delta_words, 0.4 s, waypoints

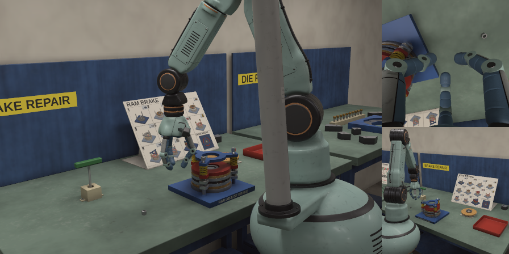R -57 352 1098, -1 100 0, -99 -1 11, 32, tips 0 -24 146, 21 12 146, -21 12 146. Base. Camera 491, -1 21 98, 100 3 0

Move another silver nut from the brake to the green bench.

R right 62 up 34 away 37 cw 46 tipright 1 open 1t500500500i500500500m500500500 B500500500
